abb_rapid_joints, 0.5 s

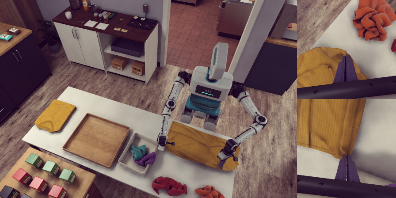R joints 81 7 -102 18 103 -95 -79, 569 -227 63, -30 0 -95, 95 -1 -30, 4. L joints 90 39 -96 78 83 -75 88, 603 250 144, 21 1 -98, 73 -67 15, 3. Torso joints 403. Base. Camera 1392 -43 1721, -59 -23 -77, -36 93 -1
T_ROB_R: MoveAbsJ [80.7,7.3,-102.1,18.1,102.9,-94.5,-79.2], vmax, fine, tool0;
T_ROB_R: g_MoveTo 3.6;
T_ROB_L: MoveAbsJ [90.2,38.8,-95.9,77.6,83.4,-75.3,88.4], vmax, fine, tool0;
T_ROB_L: g_MoveTo 2.5;
Set_torso [402.7];
Set_base [0.0,0.0,0.0];

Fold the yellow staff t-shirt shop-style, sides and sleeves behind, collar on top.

T_ROB_R: MoveAbsJ [81.0,9.8,-102.0,23.3,102.1,-91.2,-76.6], vmax, fine, tool0;
T_ROB_R: g_MoveTo 6.2;
T_ROB_L: MoveAbsJ [89.3,37.9,-95.8,75.6,82.7,-73.9,87.6], vmax, fine, tool0;
T_ROB_L: g_MoveTo 1.8;
